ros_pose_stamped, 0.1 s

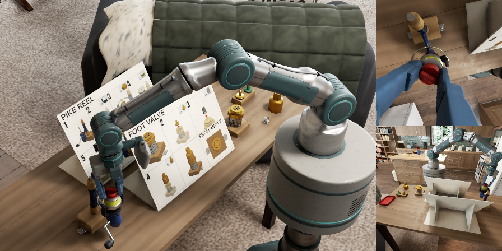R 327 625 204, -2 -6 -100, -41 -91 7, 34. Base. Camera -566 1268 1410, 52 -55 -66, -71 -71 3
pose: {position: {x: 0.3266, y: 0.6253, z: 0.2037}, orientation: {x: 0.977, y: -0.212, z: -0.004, w: 0.033}}
gripper: {position: 0.0340}
base: {forward: 0.0000, left: 0.0000, turn_left: 0.000}

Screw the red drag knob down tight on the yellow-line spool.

pose: {position: {x: 0.3192, y: 0.6305, z: 0.2041}, orientation: {x: 0.878, y: -0.476, z: -0.018, w: 0.034}}
gripper: {position: 0.0259}
base: {forward: 0.0000, left: 0.0001, turn_left: 0.000}
